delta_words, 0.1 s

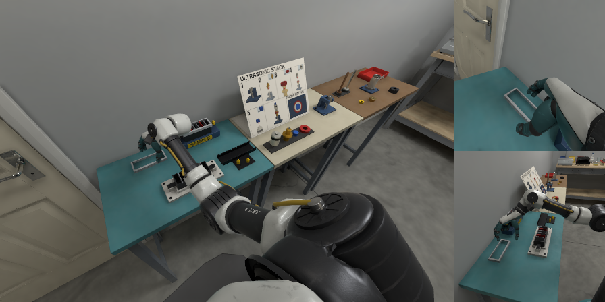R -309 566 508, -27 95 -14, -81 -15 57, 71, tips 15 4 124, 24 90 126, 7 90 125, -10 41 66, -21 40 59. Base. Head -41 47. Camera 653, 0 73 68, 100 0 0

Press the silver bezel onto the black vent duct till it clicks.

R left 17 down 5 away 14 tipnear 6 cw 9 tipleft 1 close 1t500500500i500500500m500500500r500500500l500500500 B500500500
